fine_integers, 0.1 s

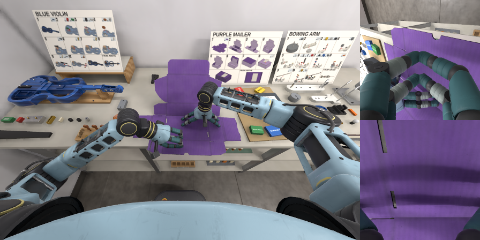R 479 -107 -4, 0 0 -100, 2 100 0, 112, tips 19 -94 113, 19 94 113, -19 95 112, -19 -95 112. L 335 2 80, 3 -71 -71, 6 71 -71, 0, tips 19 4 129, 19 -6 130, -19 -6 129, -19 4 130. Base. Head 0 55. Camera 123 1 540, 57 0 -82, 0 -100 0
47870,-10743,-392,-368,-31398,-25,11170,1869,-9446,11266,1857,9378,11324,-1857,9478,11239,-1857,-9482,11234,33543,206,8003,596,28544,-11836,0,1857,382,12942,1857,-576,12968,-1857,-554,12940,-1857,409,12953,0,0,0,14,9591

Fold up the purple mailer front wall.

47805,-10914,-1295,-317,-31428,34,11170,1870,-9443,11255,1857,9509,11115,-1857,9341,11281,-1857,-9554,11147,31524,260,8375,795,28440,-11823,0,1857,-1619,11699,1857,2539,10804,-1857,2460,10790,-1857,-2588,10788,-1,16,0,19,9587
